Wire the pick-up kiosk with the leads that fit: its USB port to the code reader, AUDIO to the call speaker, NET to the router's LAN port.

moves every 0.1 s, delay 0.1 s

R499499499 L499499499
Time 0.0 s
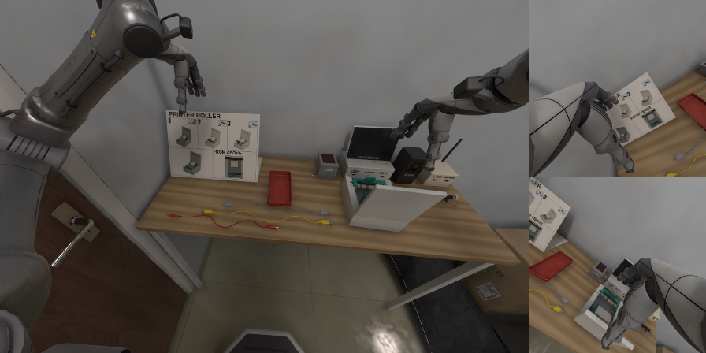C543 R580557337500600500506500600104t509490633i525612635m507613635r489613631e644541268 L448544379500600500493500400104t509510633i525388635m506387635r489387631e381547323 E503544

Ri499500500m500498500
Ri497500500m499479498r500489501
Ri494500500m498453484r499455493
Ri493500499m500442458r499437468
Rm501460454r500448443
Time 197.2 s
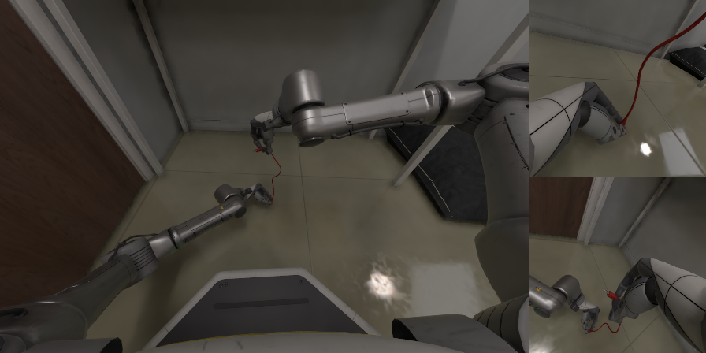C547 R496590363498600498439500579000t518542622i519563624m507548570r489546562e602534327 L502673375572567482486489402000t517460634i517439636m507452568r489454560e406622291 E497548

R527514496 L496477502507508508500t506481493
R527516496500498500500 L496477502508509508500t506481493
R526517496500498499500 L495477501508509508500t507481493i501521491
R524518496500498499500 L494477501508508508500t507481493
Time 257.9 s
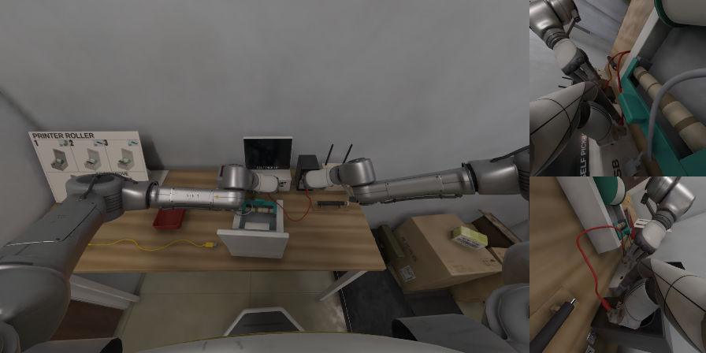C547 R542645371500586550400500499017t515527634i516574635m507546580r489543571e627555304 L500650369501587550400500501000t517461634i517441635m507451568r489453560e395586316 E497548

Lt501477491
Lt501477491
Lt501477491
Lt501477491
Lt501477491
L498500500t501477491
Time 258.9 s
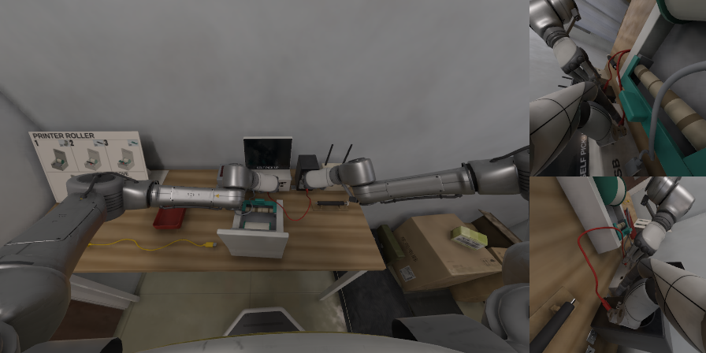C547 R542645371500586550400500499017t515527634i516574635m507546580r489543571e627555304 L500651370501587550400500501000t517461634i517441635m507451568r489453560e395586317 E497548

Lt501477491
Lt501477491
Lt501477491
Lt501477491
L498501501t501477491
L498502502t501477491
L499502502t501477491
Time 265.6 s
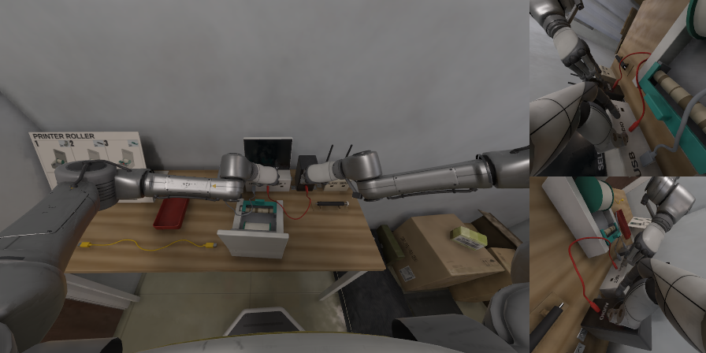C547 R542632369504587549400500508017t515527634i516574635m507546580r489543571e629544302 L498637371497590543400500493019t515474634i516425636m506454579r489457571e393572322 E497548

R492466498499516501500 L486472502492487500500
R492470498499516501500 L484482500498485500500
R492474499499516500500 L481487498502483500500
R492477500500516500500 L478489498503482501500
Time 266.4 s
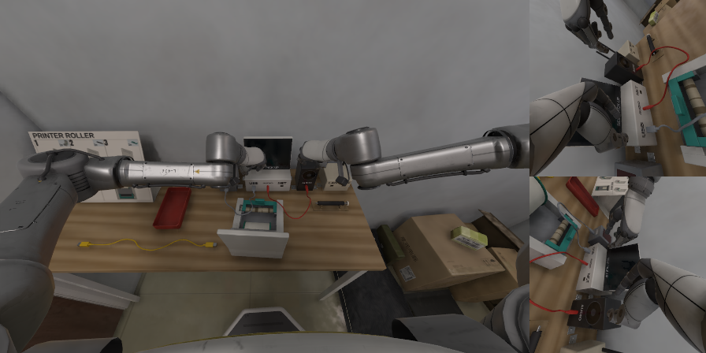C547 R537609369523589540415498552017t515527634i516574635m507546580r489543571e624536307 L482622371481592533414500450019t515474634i516425636m506454579r489457571e384571316 E497548

R486485502500516500500 L468495497503483502500
R487485502499516500500 L466496497502483501500
R487487502499516500500 L465497498502483501500
R486487502500516500500 L465496499502483502500
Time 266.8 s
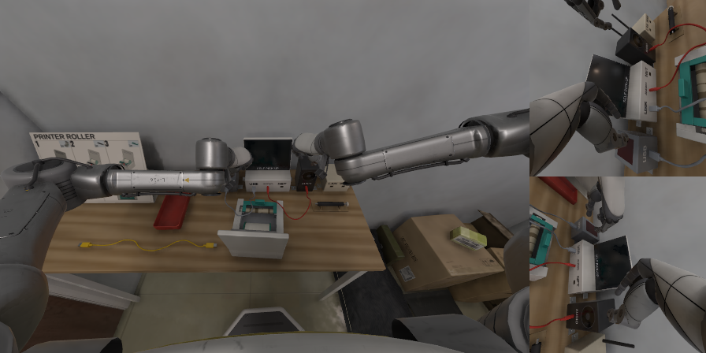C547 R532604370531589532430499571017t515527634i516574635m507546580r489543571e616536315 L468621371472591530429501430019t515474634i516425636m506454579r489457571e378573311 E497548

R485488502500516500500 L465496499502484502500
R485488502499516500500e471493520 L464497499501483501500e488498491
R485488502499516500500 L462497499500483500500
R485489503499517500500 L460498499499483500500
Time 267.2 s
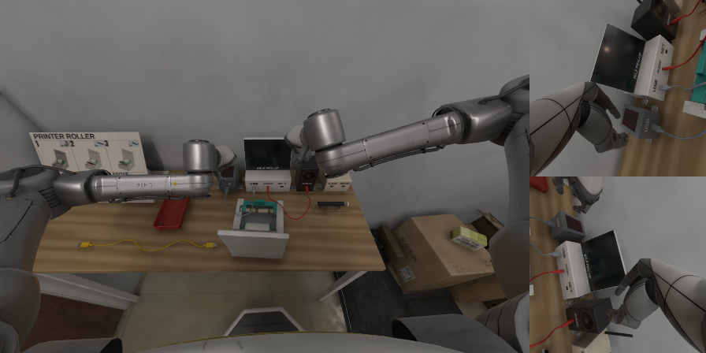C547 R526599370537590523448499586017t515527634i516574635m507546580r489543571e605533323 L453620371464590524448502415019t515474634i516425636m506454579r489457571e372572307 E497548

R484489504500517501500 L459498498499483500500
R484489504500516501500 L458497498499483500500e485493487
R484489504499516500500 L456497498499483500500
R483490503499516500500 L455499498499483500500
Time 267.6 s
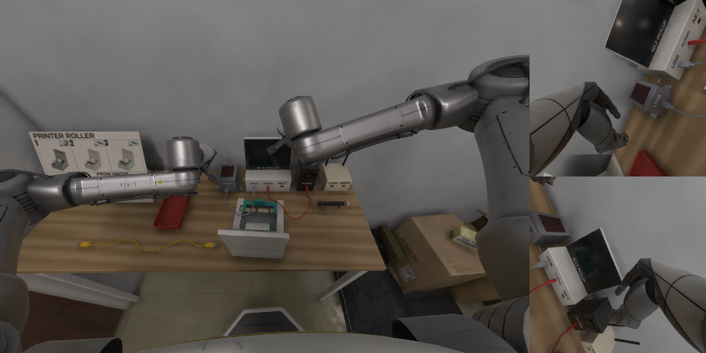C547 R520595372540591513471499596017t515527634i516574635m507546580r489543571e593531330 L435619371461591513471501404019t515474634i516425636m506454579r489457571e365569300 E497548

R482491504499516500500e466495513 L452500498499483500500
R483492505500515500500 L452499499499483500500
R486493504500512500500 L461498499500487500500
R490496502500508500500 L474498498500491500500e493493492
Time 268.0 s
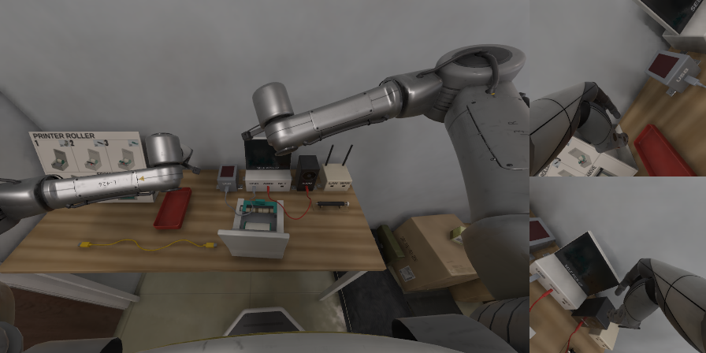C547 R513592374541591502493501600017t515527634i516574635m507546580r489543571e580529335 L415619371460592502495500400019t515474634i516425636m506454579r489457571e359567293 E497548

R496498500500504500500 L488498498500495500500
hold
L502499499
hold
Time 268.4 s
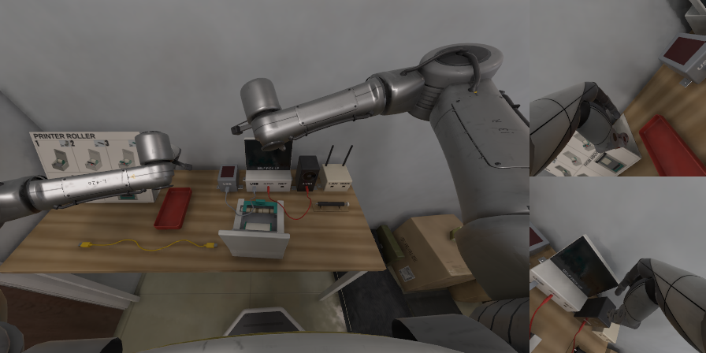C547 R511592374541591500499501600017t515527634i516574635m507546580r489543571e578530336 L410619371460592499501500400019t515474634i516425636m506454579r489457571e358566292 E497548

hold
hold
R502499499
L503498499
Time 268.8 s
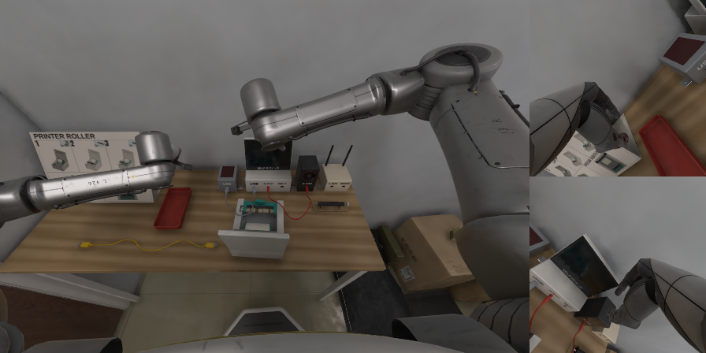C547 R511592374541591500499501600017t515527634i516574635m507546580r489543571e578530336 L410619371460592499501500400019t515474634i516425636m506454579r489457571e358566292 E497548

hold
L502499499
hold
hold
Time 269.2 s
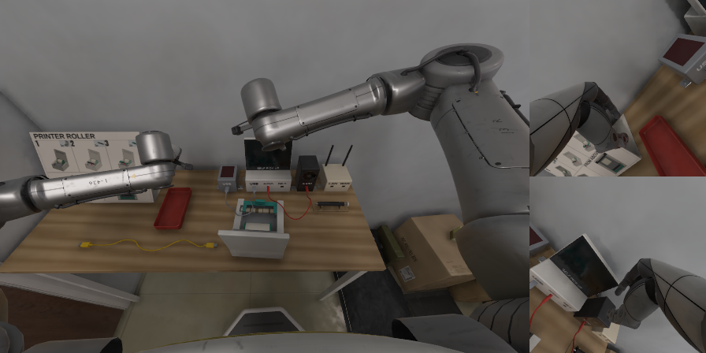C547 R511592374541591500499501600017t515527634i516574635m507546580r489543571e578530336 L410619371460592499501500400019t515474634i516425636m506454579r489457571e358566292 E497548

B498501500
B494506500
B487513500
B479520499
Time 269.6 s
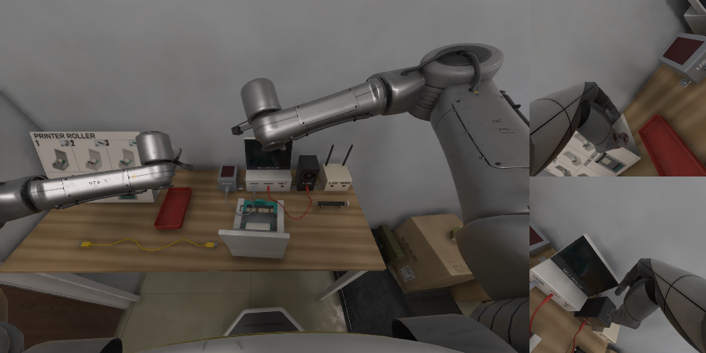C547 R511592374541591499499501600017t515527634i516574635m507546580r489543571e576529333 L410619370460592499501499400019t515474634i516425636m506454579r489457571e356566290 E497548

B472526499
B466532499
B461537499
B456541499
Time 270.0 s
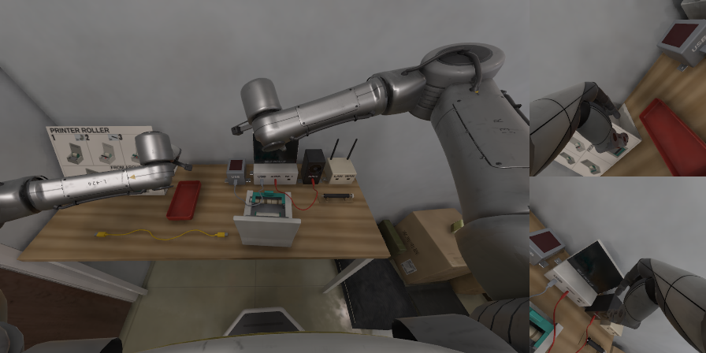C547 R511591374541591500499501600017t515527634i516574635m507546580r489543571e576529333 L410619370460592499501500400019t515474634i516425636m506454579r489457571e355566289 E497548

B453544499
B450546499
B449547499
B449548500
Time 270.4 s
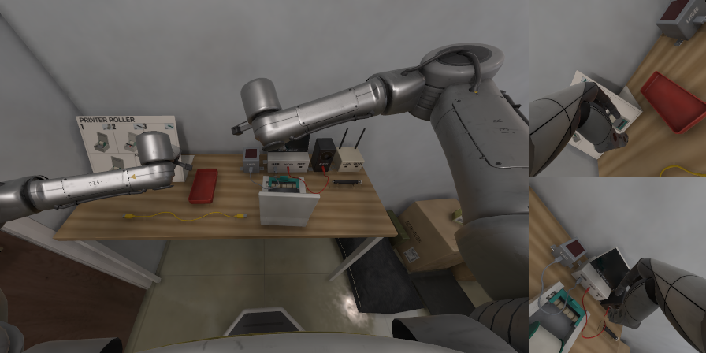C547 R511592374541591500499501600017t515527634i516574635m507546580r489543571e576530332 L410619370460592499501500400019t515474634i516425636m506454579r489457571e355566289 E497548

B450547500
B452545499
B455542499
B459539499
